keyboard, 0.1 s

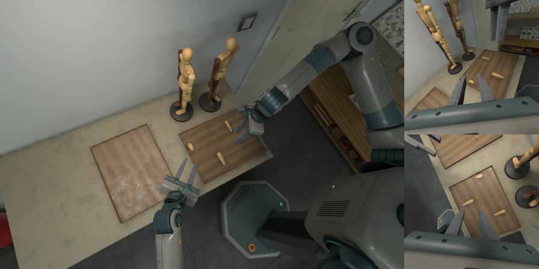R 267 793 300, -17 98 -13, 9 15 99, 41. L 65 798 171, 28 54 79, 92 8 -39, 33. Base. Camera 1028, 13 93 35, 99 -14 0

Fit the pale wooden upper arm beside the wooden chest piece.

R> a4 f16 s5 e6 l1
